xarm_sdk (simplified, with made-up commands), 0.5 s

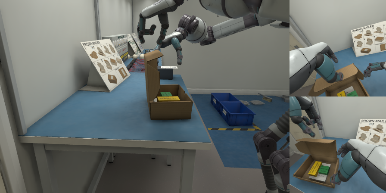R 700 35 184, -3 57 -82, 100 7 0, 90, tips 21 3 153, 30 112 155, 6 113 155. L 776 165 290, 9 -27 -96, -99 -8 -7, 28, tips 22 -25 153, 22 -92 154, 9 -54 91. Base. Camera 739 998 332, 7 -94 -32, -100 -7 0
right.set_servo_cartesian([700.2, 34.6, 184.2, 179.7, -34.7, 93.9])
right.set_gripper_position(641)
right.move_thumb(20.9, 2.5, 153.0)
right.move_index(30.5, 112.0, 154.8)
right.move_middle(5.8, 113.2, 154.6)
left.set_servo_cartesian([776.5, 165.4, 290.1, -175.7, -16.1, -86.3])
left.set_gripper_position(199)
left.move_thumb(21.8, -24.5, 152.6)
left.move_index(21.7, -91.7, 154.3)
left.move_middle(8.5, -54.0, 90.7)
base.move(0.0, 0.0, 0.0)

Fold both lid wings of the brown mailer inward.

right.set_servo_cartesian([701.3, 34.6, 185.2, 179.7, -34.7, 94.0])
right.move_thumb(21.0, 2.6, 153.1)
right.move_index(30.5, 112.8, 154.9)
right.move_middle(5.9, 112.6, 154.5)
left.set_servo_cartesian([756.2, 288.7, 310.6, -171.4, -21.4, -106.7])
left.set_gripper_position(239)
left.move_thumb(21.5, -20.8, 153.6)
left.move_index(21.4, -95.6, 154.7)
left.move_middle(8.5, -54.2, 93.4)
base.move(0.0, 0.1, 0.0)
